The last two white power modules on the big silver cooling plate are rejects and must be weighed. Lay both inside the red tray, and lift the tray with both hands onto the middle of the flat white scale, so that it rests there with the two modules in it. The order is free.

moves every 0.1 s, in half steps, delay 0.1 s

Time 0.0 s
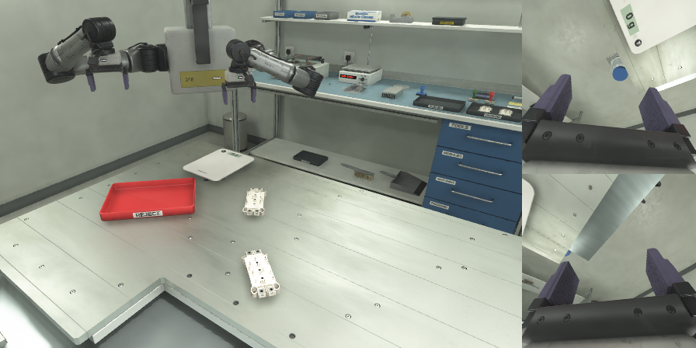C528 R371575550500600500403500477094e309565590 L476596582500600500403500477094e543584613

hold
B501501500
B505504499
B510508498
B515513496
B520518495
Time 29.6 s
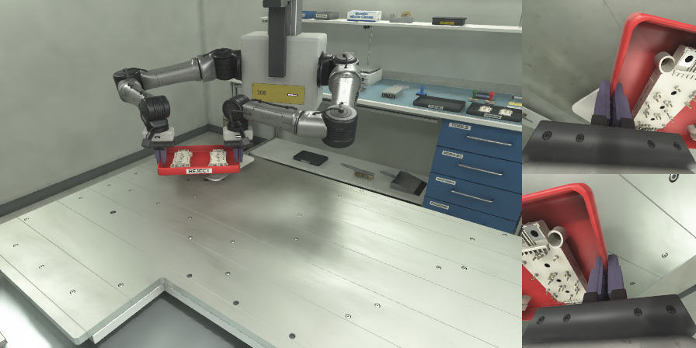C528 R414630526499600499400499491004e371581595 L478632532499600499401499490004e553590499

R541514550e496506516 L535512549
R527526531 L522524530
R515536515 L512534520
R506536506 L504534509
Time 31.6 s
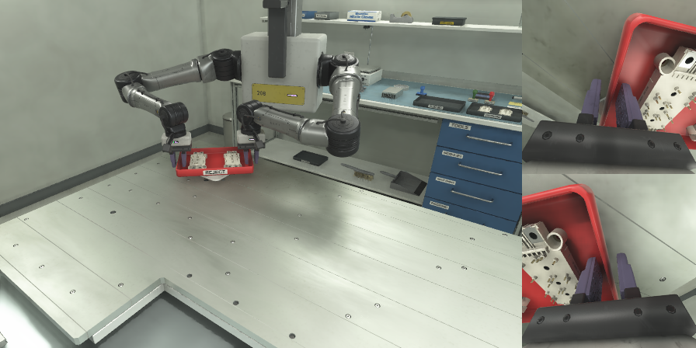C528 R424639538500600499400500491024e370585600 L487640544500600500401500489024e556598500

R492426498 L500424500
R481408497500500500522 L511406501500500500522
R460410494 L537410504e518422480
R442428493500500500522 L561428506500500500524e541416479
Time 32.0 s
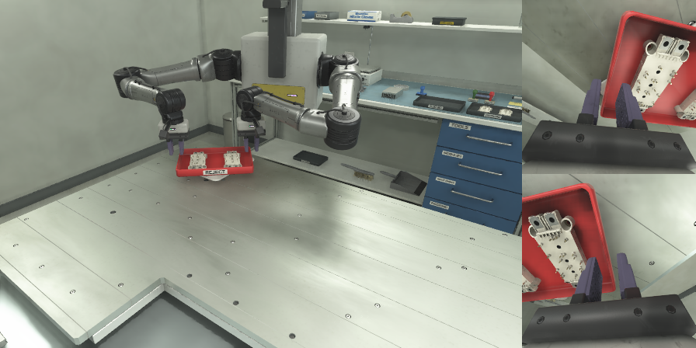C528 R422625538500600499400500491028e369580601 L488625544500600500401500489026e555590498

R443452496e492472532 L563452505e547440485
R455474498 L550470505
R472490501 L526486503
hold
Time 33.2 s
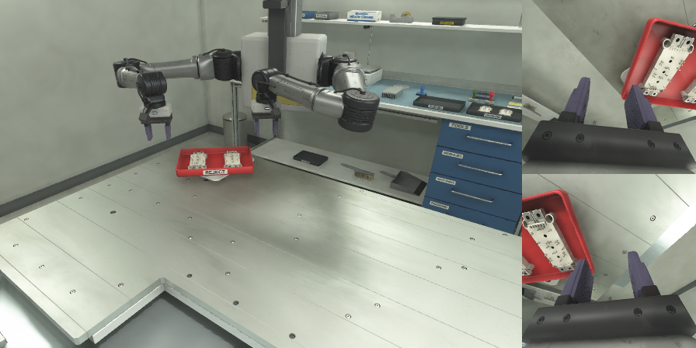C528 R410614537500600499400500491050e368574607 L500613546500600500401500489050e564577495

hold
hold
hold
hold
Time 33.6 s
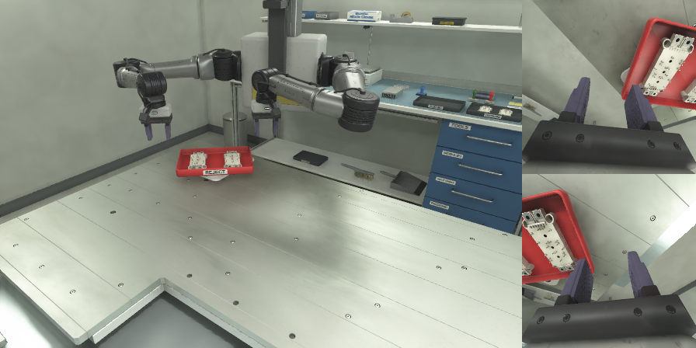C528 R410614537500600499400500491050e368574607 L500613546500600500401500489050e564577495

done
